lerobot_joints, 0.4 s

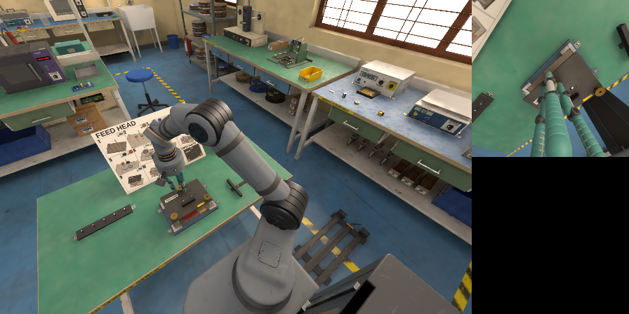R joints 59 -84 42 86 -17 61 10, 524 42 83, 0 -1 -100, -2 -100 1, 25. Torso joints 727. Base. Camera 5 122 762, 56 -40 -72, -58 -81 0
{"j1.pos": 59.1, "j2.pos": -84.1, "j3.pos": 41.9, "j4.pos": 86.2, "j5.pos": -16.7, "j6.pos": 61.0, "j7.pos": 9.9, "grip.pos": 20, "t1.pos": 727.1, "forward.pos": 0.0, "left.pos": 0.0, "turn_left.pos": 0.0}

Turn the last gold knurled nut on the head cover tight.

{"j1.pos": 61.3, "j2.pos": -86.0, "j3.pos": 42.9, "j4.pos": 83.6, "j5.pos": -16.9, "j6.pos": 62.9, "j7.pos": 63.3, "grip.pos": 13, "t1.pos": 726.0, "forward.pos": 0.0, "left.pos": -0.1, "turn_left.pos": 0.0}
